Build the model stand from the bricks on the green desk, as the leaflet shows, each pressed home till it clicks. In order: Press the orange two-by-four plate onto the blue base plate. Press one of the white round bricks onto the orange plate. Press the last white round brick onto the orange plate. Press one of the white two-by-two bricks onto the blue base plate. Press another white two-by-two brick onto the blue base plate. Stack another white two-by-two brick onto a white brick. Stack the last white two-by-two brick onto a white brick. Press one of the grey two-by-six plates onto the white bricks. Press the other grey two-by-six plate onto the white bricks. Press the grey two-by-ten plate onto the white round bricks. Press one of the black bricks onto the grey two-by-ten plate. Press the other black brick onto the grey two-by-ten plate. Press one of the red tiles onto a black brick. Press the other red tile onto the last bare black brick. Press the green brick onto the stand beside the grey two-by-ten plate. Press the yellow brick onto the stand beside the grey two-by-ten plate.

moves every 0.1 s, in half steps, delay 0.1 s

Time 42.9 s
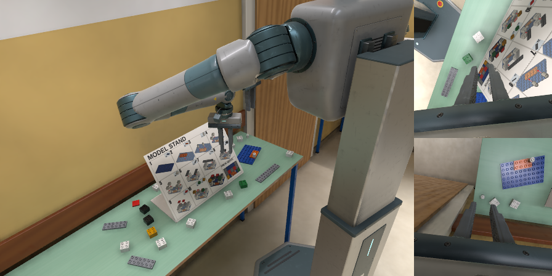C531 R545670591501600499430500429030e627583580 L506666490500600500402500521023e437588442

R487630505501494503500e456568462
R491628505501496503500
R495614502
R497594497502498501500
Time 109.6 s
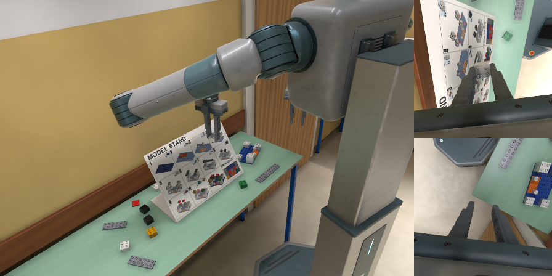C531 R594666538500600500410500544039e673599566 L495652499500600500582500443030e434584436

L581494615502484501500e558524646
L584498614500486500500e566522638
L583504611500488500500e571520628
L583512611503490499500
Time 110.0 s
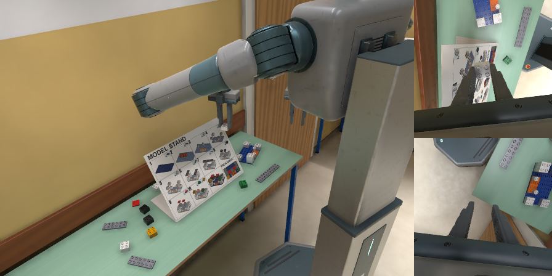C531 R594666538500600500410500545039e673599566 L509651520500600499588500452030e444589461

L576530608
L567548599503496499500
L545578569
L524604533
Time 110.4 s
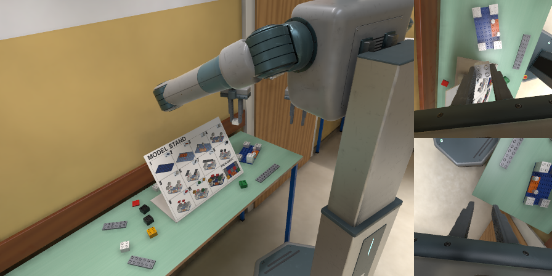C531 R594666538500600500410500545039e673599566 L522657538500600499589500455030e457593480

L507626508
L499636497
L495642496
L495642496
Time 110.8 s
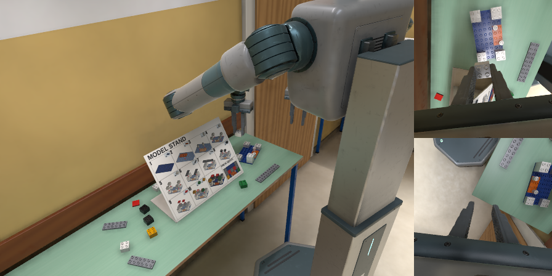C531 R594666538500600500410500545039e673599566 L524678541500600499590499456030e465602481

L497634497
L499616497
L498582495
L495546496
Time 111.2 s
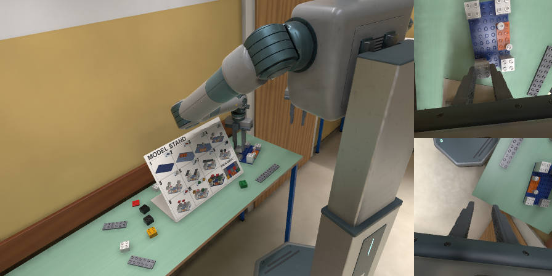C531 R594666538500600500410500545039e673599566 L524701541500600499590500456030e471612478

L495520496
L495508496502500501500
hold
hold
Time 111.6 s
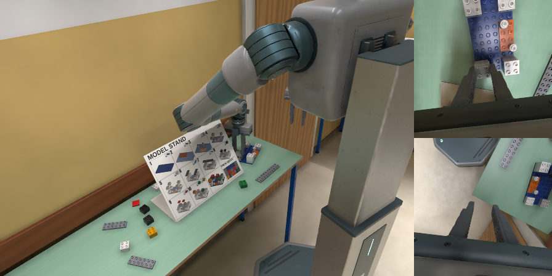C531 R594666538500600500410500545039e673599566 L524705541500600500590500456030e472614477

hold
hold
hold
L500498496
L498498495
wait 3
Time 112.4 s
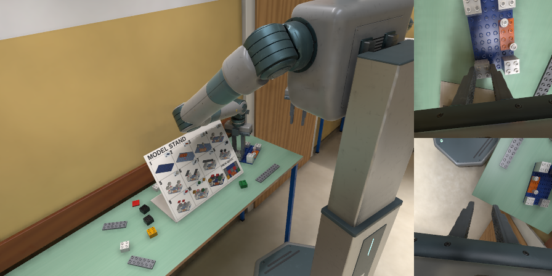C531 R594666538500600500410500545039e673599566 L523705541500600500590500456030e472615476

L498498499
hold
L496496498
L496496498
hold
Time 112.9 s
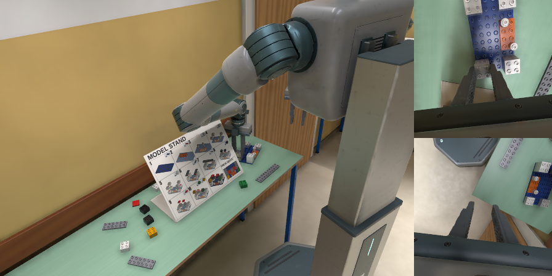C531 R594666538500600500410500545039e673599566 L523705541500600500590500456030e472614476

hold
L499500497
L499502497
hold
L499504497
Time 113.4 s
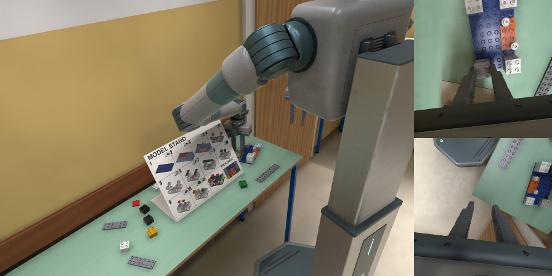C531 R594666538500600500410500545039e673599566 L523705541500600500590500456030e472614476

L499506497
L499512497
L499516497
L499520497
L499522497
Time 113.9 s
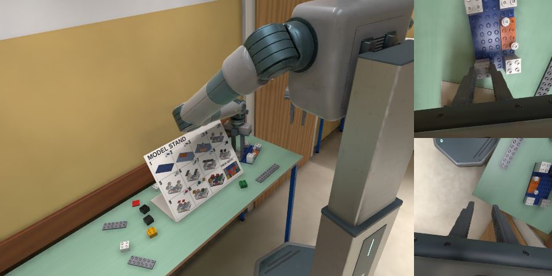C531 R594666538500600500410500545039e673599566 L523705541500600500590500456030e472614477

L499520497
L500514496
L500502496
L500498496
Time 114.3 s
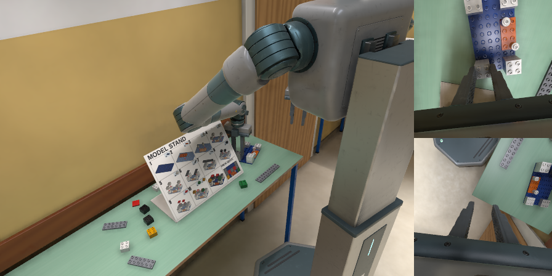C531 R594666538500600500410500545039e673599566 L523706541500600500590500455030e472615477

hold
hold
L500498496500500500515
L499498497500500500509
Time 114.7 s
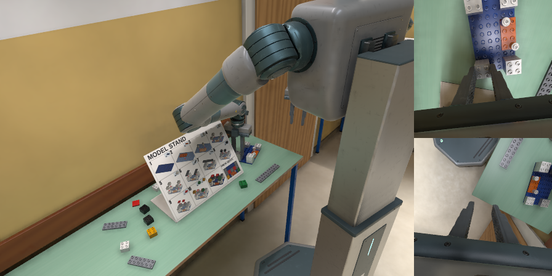C531 R594666538500600500410500545039e674599566 L523706541500600500590500456030e472615476

L499494497
L500464500
L500426500
L500390500
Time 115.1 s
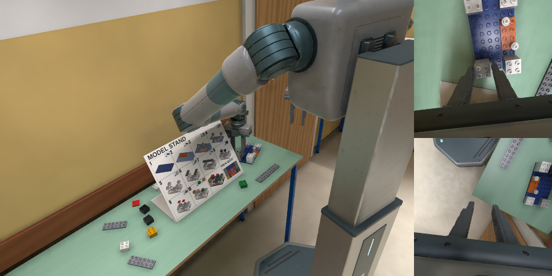C531 R594666538500600500410500545039e673599566 L523705540500600500590500456039e472614476

L500372500
L501360498
L496354498
L496352498
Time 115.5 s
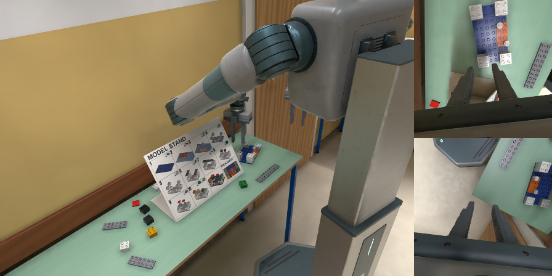C531 R594666538500600500410500545039e673599566 L523685541500600501590500456039e466607478

L496356494
L487370476
L469394453498500499507
L449428424498498499500
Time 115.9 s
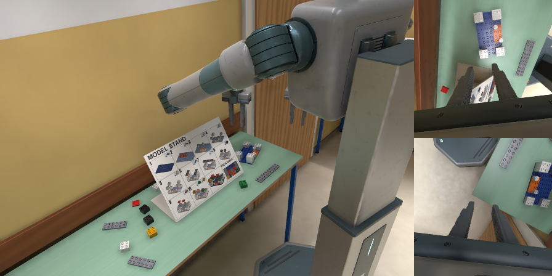C531 R594666538500600500410500545039e674599566 L522660540500600501590501456039e460596481

L438456401498496499500
L430476384497494501500
L428484379497490501500
L426490378498488499500
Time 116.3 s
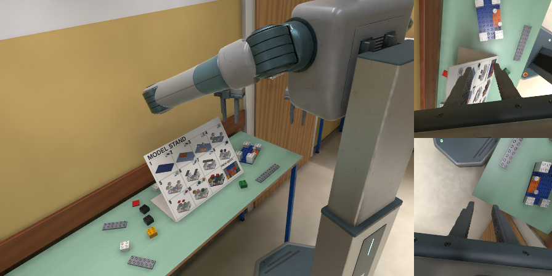C531 R594666538500600500410500545039e674599566 L512650525500600501590500457046e449591469

L423494381498486499500e436472367
L418500381498486499500
L416504382497484501500
L417508384500482500500
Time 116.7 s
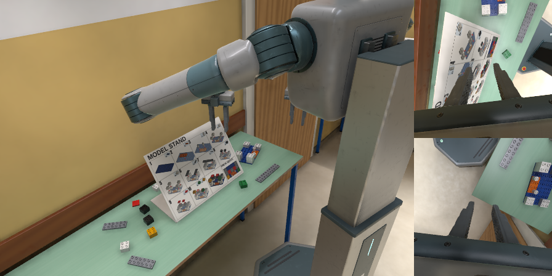C531 R594666538500600500410500545039e674599566 L499649505500600501593500464046e437586446

L417508389500482500500
L416512391500482500500
L413514392499482502500
L413518394497482501500
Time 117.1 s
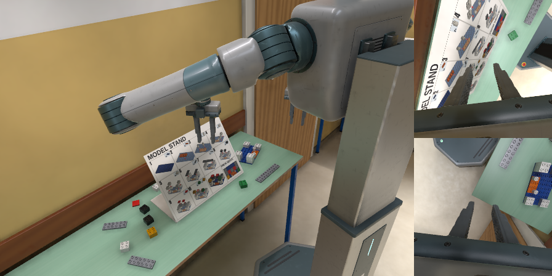C531 R594666538500600500410500545039e674599566 L486650488500600501596500473046e431579419

L411520397500482500500
L408526398500482500500
L405530396500482500500
L402534397499482502500
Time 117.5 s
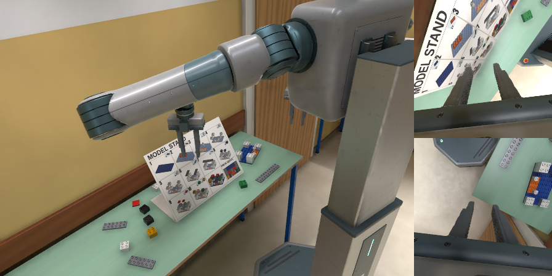C531 R593666538500600500410500545039e674599566 L468654468500600501599500485046e432567393

L402534402500482500500
L405534405500482500500
L408534409500482500500
L405540414499482502500
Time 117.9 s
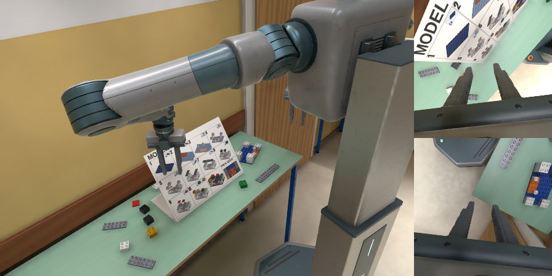C531 R593666538500600500410500545039e673599566 L451661451501600500600499496046e436554376

L402550417499482502500
L401554419499482502500
L402554422501484503500
L404558422501484503500
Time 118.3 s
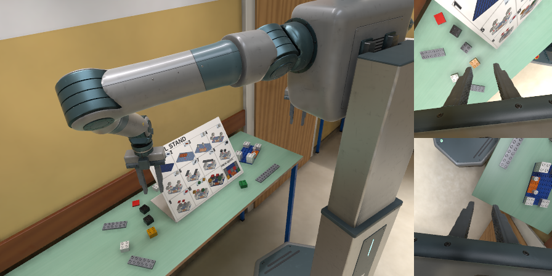C531 R593666538500600500410500545039e673599567 L434669436501600500600499507046e439548370

L407564424501486503500
L412576428500486500500
L419588432499490502500
L429598443499492502500
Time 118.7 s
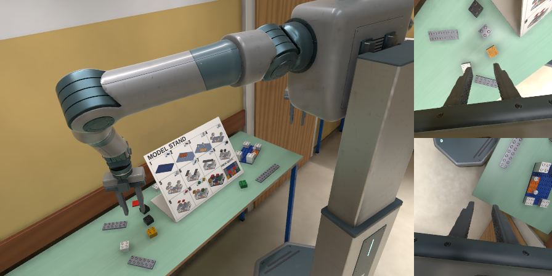C531 R593666538500600500410500545039e673599567 L417681423501600500599499516046e439550371

L443604452499494502500
L461598471e488574545
L476584485501498503500
L487554499
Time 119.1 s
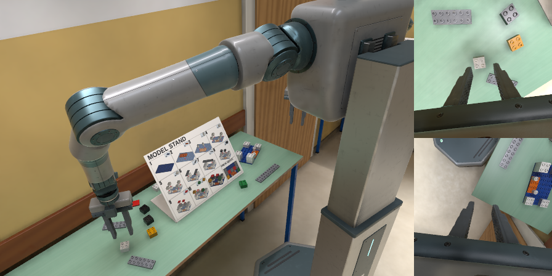C531 R593666538500600500410500545039e673599567 L406699414501600500598499520046e437561376

hold
hold
hold
hold
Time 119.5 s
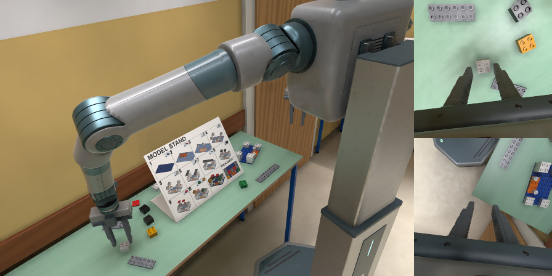C531 R593666538500600500410500544039e674599567 L404706414500600500598500520046e436567380

hold
hold
L505496503
hold
hold
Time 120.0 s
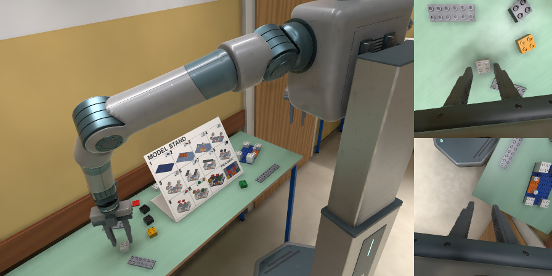C531 R593666538500600500410500545039e673599567 L404706414500600500598500520046e436567380

hold
hold
L502508501
L502520501
L504530502
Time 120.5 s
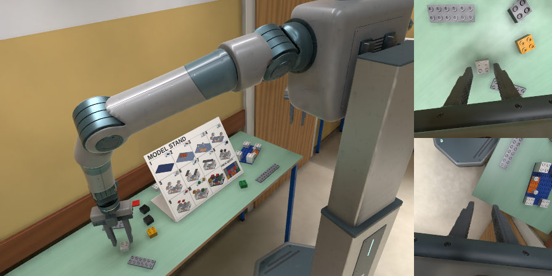C531 R593666538500600500410500545039e673599567 L404706415500600500598500520046e436567380

L503530499500498500500
L503524497
L503516497
hold
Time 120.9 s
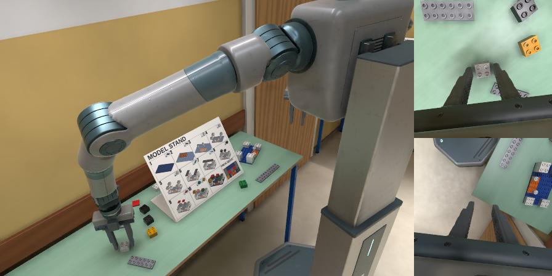C531 R593666538500600500410500545039e673599567 L404712415500600500598500521046e436571383

hold
hold
L501498498500500500460
L501498498500500500460
L503498499500500500465
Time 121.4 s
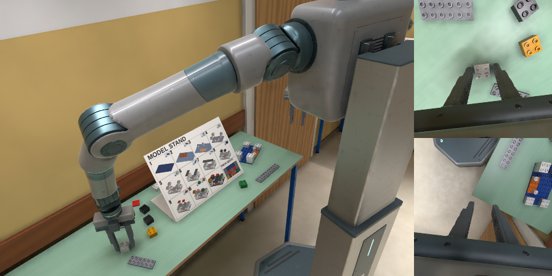C531 R593666538500600500410500545039e673599567 L404712415500600500598500521034e436572383

hold
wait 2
L512472503
L524448509
L555432519499502502500
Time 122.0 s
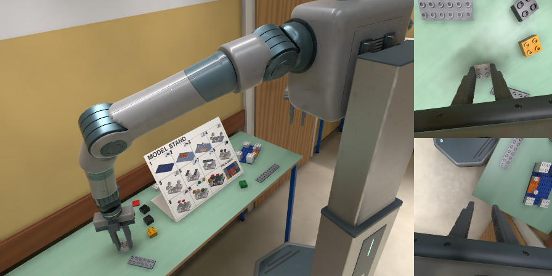C531 R593666538500600500410500545039e673599567 L405712415500600500598500521030e436572383

L590434529500504500500
L617440538500506500500
L626446543501506498500
L632452548501508498500
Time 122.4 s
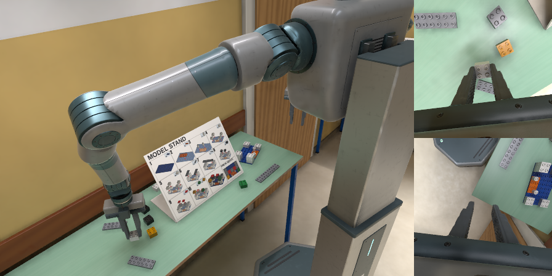C531 R593666538500600500410500545039e674599567 L417701419499600500598501519030e437561377

L634460549501508498500
L635464551501510498500
L633468551501512498500
L633472555500514500500
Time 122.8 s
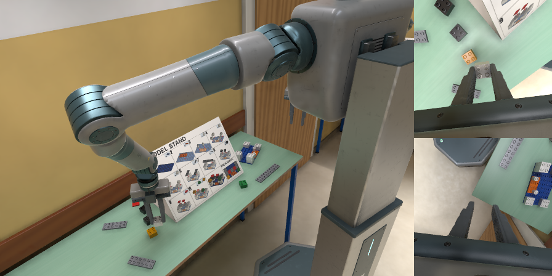C531 R593666538500600500410500545039e673599567 L440693427499600500599501514030e437559375

L636478558500514500500
L632480559498514499500
L626480556499514497500e492560551
L620480560501514498500
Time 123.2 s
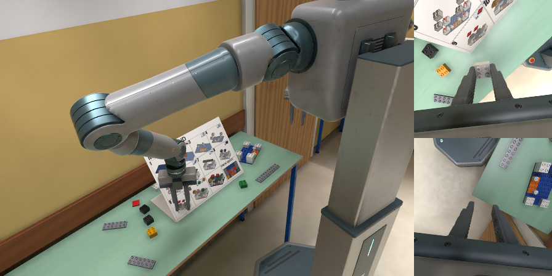C531 R593666538500600500410500545039e673599567 L460690436499600500600501507030e436566379

L616480569500516500500
L613482579500516500500
L610484586500516500500
L606488591500514500500e511600615
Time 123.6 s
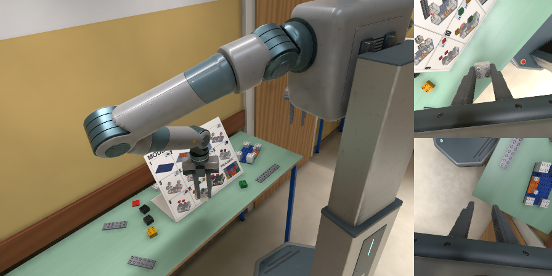C531 R593666538500600500410500545039e673599566 L483686448500600500600500497030e436579390

L601494595500514500500
L595494604500516500500
L591494608500516500500
L584492614500516500500
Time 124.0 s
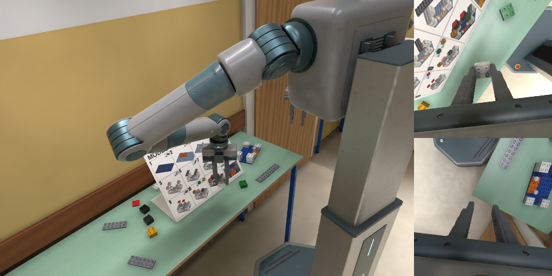C531 R594666538500600500410500544039e673599567 L498685463500600500599500489030e439596411

L577492619500514500500e543556645
L571494623500514500500e545542646
L565496627500514500500
L561500630500516500500
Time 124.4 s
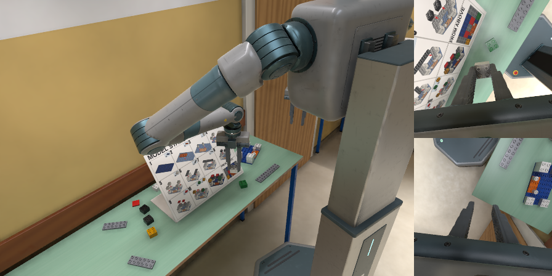C531 R594666538500600500410500545039e673599567 L513684483500600500598500480030e446607436

L558500632503516499500
L549502633503516499500
L541504631503514499500
L536506631502514501500
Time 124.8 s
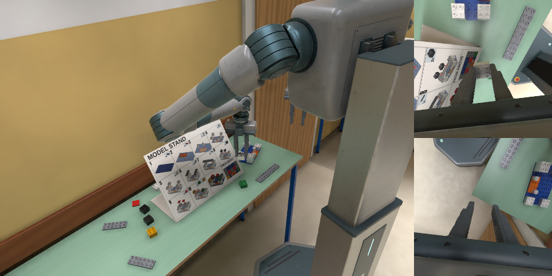C531 R594666538500600500410500545039e673599567 L524684508500600500595500470030e456611458

L534508632502514501500
L534510637502512501500
L532512640503510499500
L530516640503510499500
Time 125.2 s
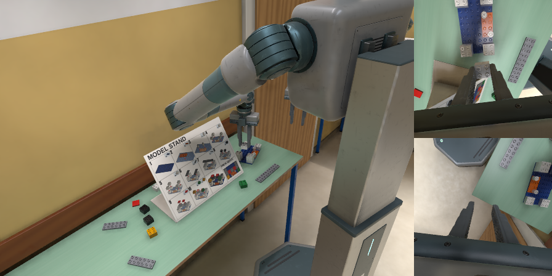C531 R594666538500600500410500545039e673599567 L530686532500600499592500462030e467610476

L524524634503508499500
L518536627503508499500
L513548619
L510562593504504502500
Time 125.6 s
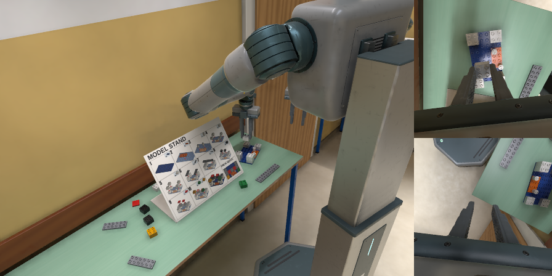C531 R594666538500600500410500545039e673599566 L535690556500600499590499457030e482608492

L507568567
L503556532
L499536511
L499518497
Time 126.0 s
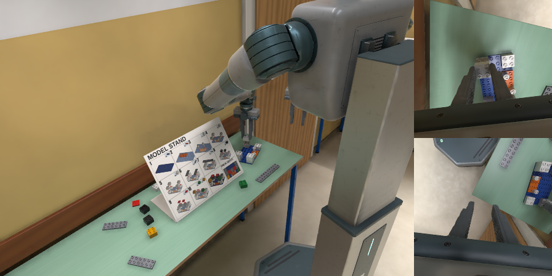C531 R594666538500600500410500545039e673599567 L537701570500600499590500456030e496609500

L500510496
hold
hold
hold
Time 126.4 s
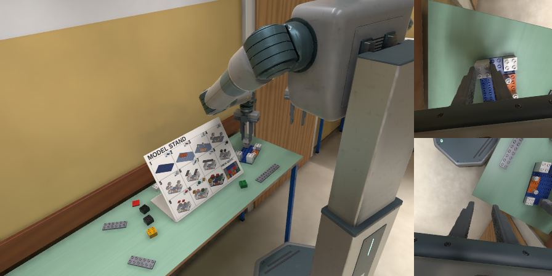C531 R594666538500600500410500544039e673599567 L537704570500600500590500456030e497610499

L499498497
hold
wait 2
L498498495
L496498494
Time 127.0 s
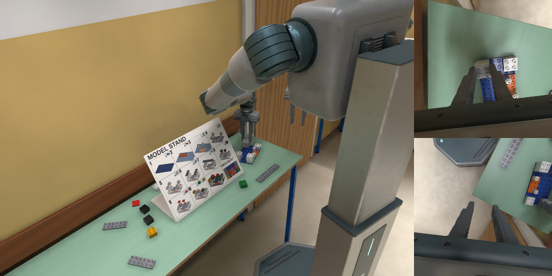C531 R594666538500600500410500545039e673599567 L537704570500600500590500456030e497610499

hold
hold
hold
L500498496
L501500494
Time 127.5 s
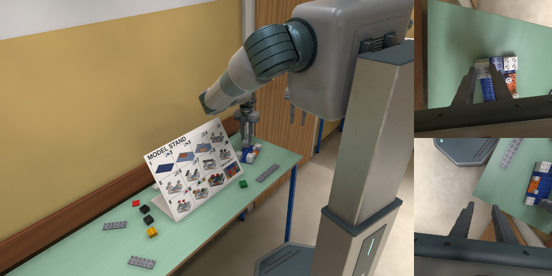C531 R594666538500600500410500545039e673599567 L537704570500600500590500456030e497610499

hold
L500502496
L499502497
L499504497
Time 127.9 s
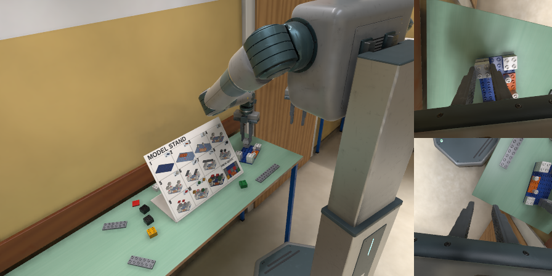C531 R594666538500600500410500545039e673599567 L537705569500600500590500456030e496611499

L501504498
L501504498
L500510500
L500514500
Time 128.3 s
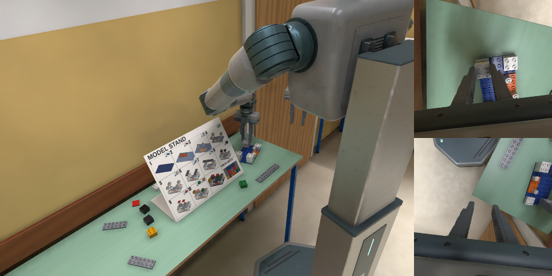C531 R594666538500600500410500544039e673599567 L537705569499600500590501456030e497611499

L498516499
L498520499
hold
L499516497
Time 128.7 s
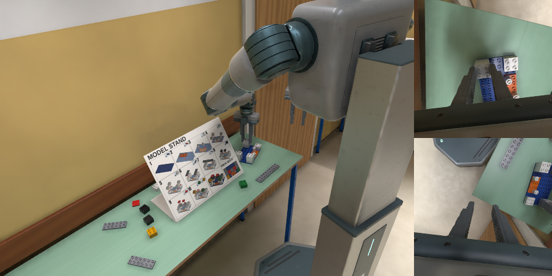C531 R594666538500600500410500545039e673599566 L537706569500600500590500456030e498611499

L499510497
L501504498
L501502498
hold
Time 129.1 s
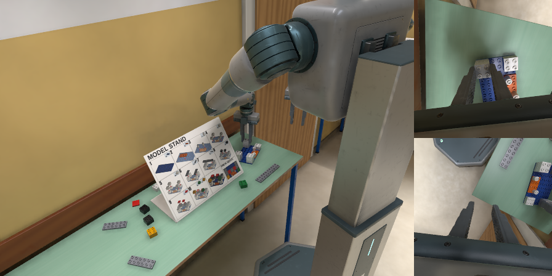C531 R594666538500600500410500545039e673599566 L537706569500600500590500455030e498611499

hold
L499498497
hold
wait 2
L499498497500500500515
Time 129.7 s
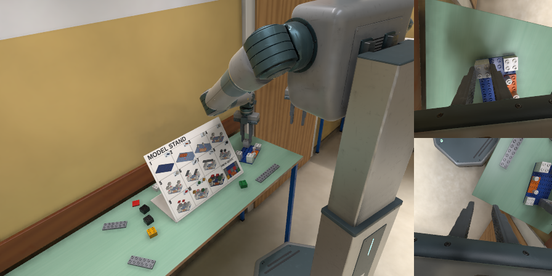C531 R594666538500600500410500545039e673599567 L537706570500600500590500455030e498611499

L499498497500500500509
L500496496
L498474495
L496448494
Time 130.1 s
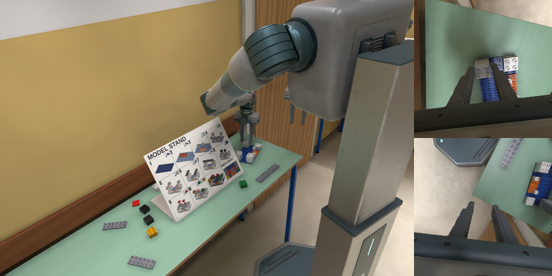C531 R594666538500600500410500545039e673599567 L537706569500600500590500455039e498611499

L490410489
L485382484
L475366477501502498500
L463362474501502498517
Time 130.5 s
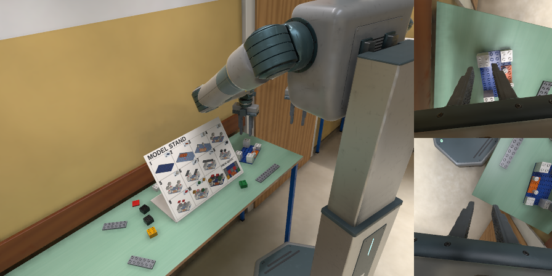C531 R594666538500600500410500544039e673599567 L536690568500600501590501456039e490606498

L451368462501502498500
L443376452503502499500
L433386440503504497500
L422392435503504497500
